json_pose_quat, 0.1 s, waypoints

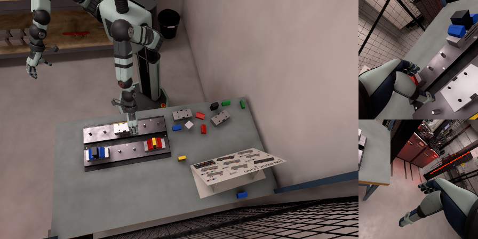R 538 -160 1178, 0 0 -100, 100 0 0, 81, tips 13 -10 103, 18 89 104, 3 90 105, -11 90 102. L 483 368 1043, 1 -1 -100, -71 -71 0, 70, tips 13 2 104, 17 -80 106, 4 -81 106, -10 -82 103. Base. Camera 753 757 2129, -38 -17 -91, -55 83 8
{"right": {"position": [0.538, -0.160, 1.178], "rotation": [0.001, -0.707, -0.707, 0.000], "gripper": 0.081, "thumb": [0.013, -0.010, 0.103], "index": [0.018, 0.089, 0.104], "middle": [0.003, 0.090, 0.105], "ring": [-0.011, 0.090, 0.102]}, "left": {"position": [0.483, 0.368, 1.043], "rotation": [0.002, 0.924, -0.381, 0.009], "gripper": 0.070, "thumb": [0.013, 0.002, 0.104], "index": [0.017, -0.080, 0.106], "middle": [0.004, -0.081, 0.106], "ring": [-0.010, -0.082, 0.103]}, "base": [0.000, 0.000, 0.000]}

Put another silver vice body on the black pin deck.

{"right": {"position": [0.539, -0.160, 1.178], "rotation": [0.000, -0.707, -0.707, 0.001]}, "left": {"position": [0.450, 0.466, 1.049], "rotation": [0.001, 0.923, -0.386, 0.011], "middle": [0.004, -0.080, 0.106], "ring": [-0.010, -0.081, 0.103]}, "base": [0.000, -0.001, 0.000]}
